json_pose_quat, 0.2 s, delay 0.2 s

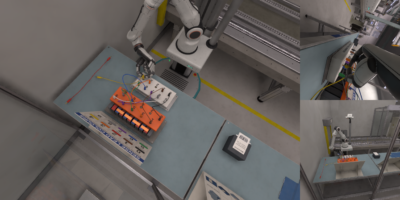R 473 -124 79, 90 29 -32, -32 95 -4, 0, tips 25 51 155, 26 78 157, 9 65 89, -14 62 80, -31 60 72. Base. Camera 943 160 1113, -32 -14 -94, -53 85 5
{"arm": {"position": [0.473, -0.124, 0.079], "rotation": [0.580, -0.143, 0.799, 0.076], "gripper": 0.000, "thumb": [0.025, 0.051, 0.155], "index": [0.026, 0.078, 0.157], "middle": [0.009, 0.065, 0.089], "ring": [-0.014, 0.062, 0.080], "little": [-0.031, 0.060, 0.072]}, "base": [0.000, 0.000, 0.000]}

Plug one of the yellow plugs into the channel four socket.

{"arm": {"position": [0.472, -0.125, 0.071], "thumb": [0.027, 0.064, 0.148], "index": [0.028, 0.067, 0.151], "ring": [-0.014, 0.062, 0.079]}}
